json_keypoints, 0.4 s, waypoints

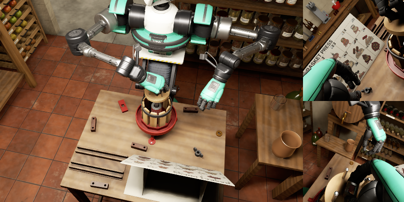R 405 61 312, -30 2 -95, 1 100 1, 25, tips 15 26 124, 24 66 126, 6 66 125, -10 43 56, -22 42 51. L 424 271 274, 0 0 -100, -91 42 -1, 9, tips 15 -35 124, 24 -58 126, 7 -58 125, -10 -40 66, -21 -39 60. Base. Camera 1075 179 1146, -58 -12 -81, -21 98 0
{"right": {"points": [440.4, 59.0, 426.4, 404.3, 38.5, 311.6, 404.8, 83.3, 312.2], "thumb": [14.8, 26.0, 124.3], "index": [24.0, 65.6, 125.8], "middle": [5.8, 66.0, 125.4], "ring": [-10.1, 42.8, 55.8], "little": [-21.9, 41.6, 51.0]}, "left": {"points": [423.3, 270.7, 394.3, 410.9, 276.6, 274.2, 436.8, 264.6, 274.4], "thumb": [15.0, -34.8, 124.5], "index": [24.1, -58.3, 125.5], "middle": [6.7, -58.3, 124.8], "ring": [-10.0, -40.1, 66.0], "little": [-21.5, -38.7, 59.6]}, "base": [0.0, 0.0, 0.000]}

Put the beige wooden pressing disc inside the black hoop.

{"right": {"points": [440.4, 59.0, 416.0, 404.4, 46.0, 301.3, 404.8, 75.8, 301.6], "thumb": [17.8, 47.9, 117.3], "index": [22.5, 53.0, 121.7], "middle": [5.9, 56.9, 121.4], "ring": [-10.6, 42.3, 56.0], "little": [-21.5, 41.6, 50.9]}, "left": {"points": [423.0, 270.6, 394.4, 410.7, 276.5, 274.3, 436.5, 264.5, 274.5], "thumb": [15.7, -34.2, 124.5], "ring": [-10.2, -40.1, 65.3], "little": [-21.0, -38.8, 59.5]}, "base": [0.2, -0.1, 0.000]}
